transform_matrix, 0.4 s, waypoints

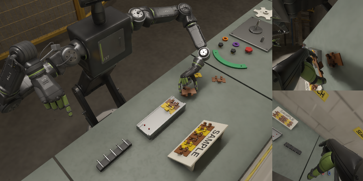R 296 -403 402, 0 0 -100, 100 0 0, 72, tips 15 -12 123, 15 106 124, 6 44 75, -10 40 66, -21 39 60. L 426 260 54, 55 -42 -72, 61 79 0, 53, tips 15 0 125, 15 -90 126, 7 -45 63, -10 -42 56, -22 -41 51. Base. Camera 872 -555 1066, -49 45 -75, 70 72 -3
right matrix: 0.000 1.000 -0.002 0.296 1.000 0.000 0.002 -0.403 0.002 -0.002 -1.000 0.402; gripper: 0.072; thumb: 0.015 -0.012 0.123; index: 0.015 0.106 0.124; middle: 0.006 0.044 0.075; ring: -0.010 0.040 0.066; little: -0.021 0.039 0.060
left matrix: -0.572 0.609 0.549 0.426 0.440 0.793 -0.422 0.260 -0.693 0.000 -0.721 0.054; gripper: 0.053; thumb: 0.015 0.000 0.125; index: 0.015 -0.090 0.126; middle: 0.007 -0.045 0.063; ring: -0.010 -0.042 0.056; little: -0.022 -0.041 0.051
base: 0.000 0.000 0.000

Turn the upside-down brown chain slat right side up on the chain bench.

right matrix: 0.000 1.000 -0.001 0.296 1.000 0.000 0.003 -0.403 0.003 -0.001 -1.000 0.402; index: 0.016 0.106 0.124; ring: -0.010 0.041 0.066
left matrix: -0.758 0.465 0.458 0.435 0.396 0.885 -0.244 0.268 -0.519 -0.004 -0.855 0.061; gripper: 0.038; thumb: 0.015 -0.016 0.125; index: 0.016 -0.075 0.126; ring: -0.010 -0.043 0.056
